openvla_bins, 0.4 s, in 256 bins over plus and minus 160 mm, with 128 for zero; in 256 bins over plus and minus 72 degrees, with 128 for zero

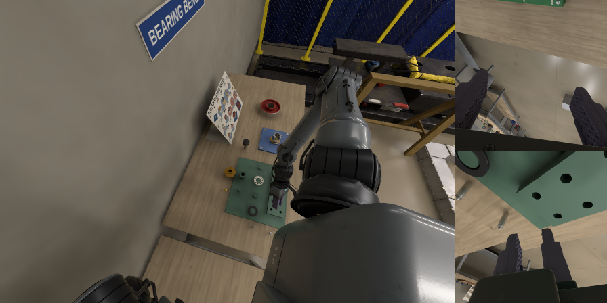R 249 265 762, 2 89 45, 74 -31 59, 25. L -114 453 346, 33 86 38, 52 -51 69, 94. Base. Head -66 60. Camera 1765, 0 -50 -87

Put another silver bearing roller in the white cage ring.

110 199 100 116 172 145 69 128 128 128 128 128 128 255 128 128 128 128 128
